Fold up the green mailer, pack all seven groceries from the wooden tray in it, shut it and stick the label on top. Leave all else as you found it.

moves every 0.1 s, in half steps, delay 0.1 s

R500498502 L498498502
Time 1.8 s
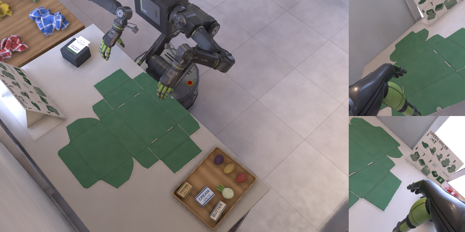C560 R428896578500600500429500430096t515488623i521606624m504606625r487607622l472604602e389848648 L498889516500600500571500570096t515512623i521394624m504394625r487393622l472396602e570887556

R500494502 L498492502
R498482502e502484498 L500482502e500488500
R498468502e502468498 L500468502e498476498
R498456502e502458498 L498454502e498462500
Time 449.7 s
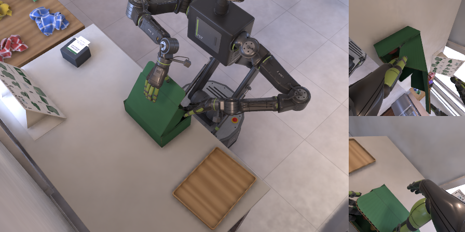C560 R491856490503600504446505416096t515488623i521606624m504607626r487607621l472604602e463815575 L519872490416477549530405508028t555396575i526356596m505350606r483355598l460377585e642852478

R515516516493500505500t501499500e497496509
R515518516491500507500t502500500 L498494502498500500500
R515520516489500508500 Li503503503
R512518514489500508500t502501500 Li504503504
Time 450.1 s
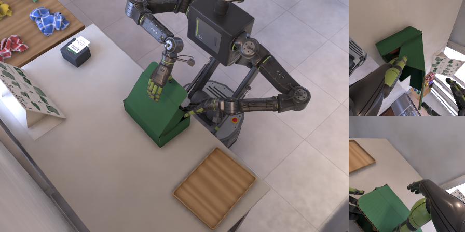C560 R494859492499600498446498416096t514489623i521606624m504607626r487607621l472604602e462815577 L519872490415478548530405508029t555396575i524354594m505350606r483355598l460377585e642852478

R508516513493500505500t503500500 L498496502i505504504
R505512509494500503500t503500500 Li505504505
R503506506496500503500
Rt502501500 Li504503503
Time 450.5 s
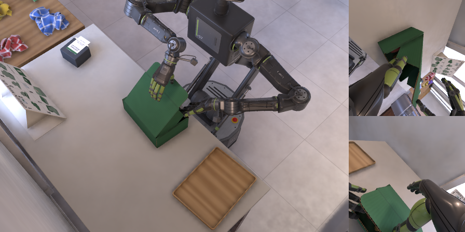C560 R496862494496600493446492416096t516489623i521606624m504607626r487607621l472604602e461815578 L519872490415477548530405508027t555396575i527358598m505350606r483355598l460377585e642852478

Li503501501
Rt501502500 Li502500500
Li502499499
Li502499498
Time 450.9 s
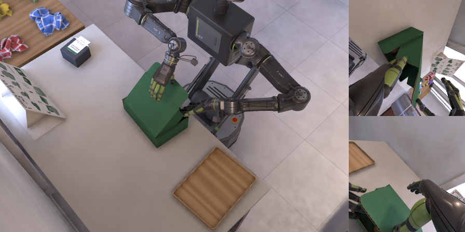C560 R496862494496600493446492416096t517491623i521606624m504607626r487607621l472604602e461815578 L519872490415478549530405508026t555396575i528359600m505350606r483355598l460377585e642852478

Li501499498
Li501497497
Rt500501500 Li501498498
Li501497497
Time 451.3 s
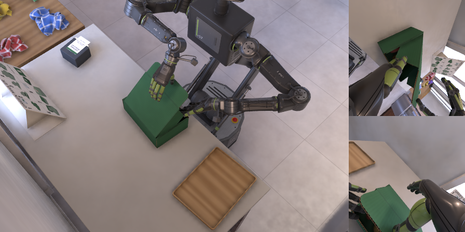C560 R496862494496600493446492416096t517492623i521606624m504607626r487607621l472604602e461815578 L519872490416478549530405508027t555396575i527359599m505350606r483355598l460377585e642852478

Rt499500500 Li501497496
Li501496495
Li501496495
hold
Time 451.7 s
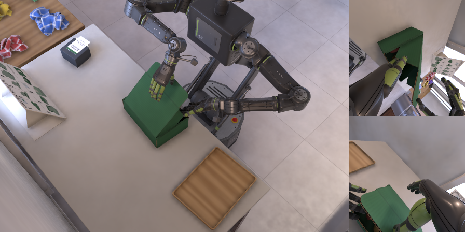C560 R496862494496600493446492416096t516492623i521606624m504607626r487607621l472604602e461815578 L519872490416477549530405508027t555396575i527358598m505350606r483355598l460377585e642852478

hold
Rt499500500 Li502497496
hold
hold
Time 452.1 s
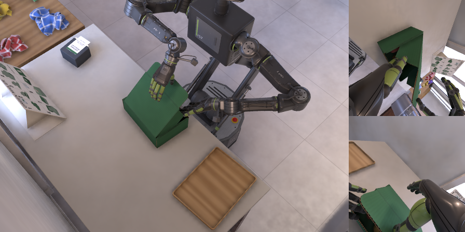C560 R496862494495600493446492416096t516493623i521606624m504607626r487607621l472604602e461815578 L519872490416477549530405508027t555396575i526358598m505350606r483355598l460377585e642852478

Li502496496
hold
hold
Li503497495
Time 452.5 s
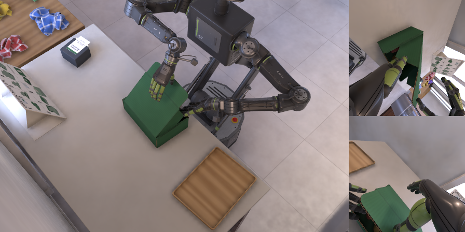C560 R496862494495600493446492416096t516493623i521606624m504607626r487607621l472604602e461815578 L519872490416477549530405508028t555396575i526355596m505350606r483355598l460377585e642852478

Li503498497
hold
hold
hold
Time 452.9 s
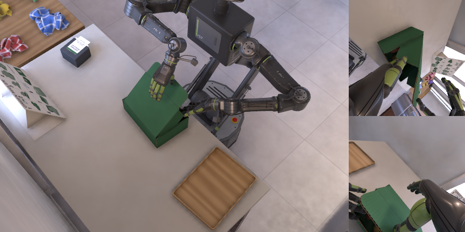C560 R496862494496600493446492416096t516493623i521606624m504607626r487607621l472604602e461815578 L519872490416477549530405508028t555396575i526356596m505350606r483355598l460377585e642853478

Li503498497
Li503498496
Li503499497
Li503498496
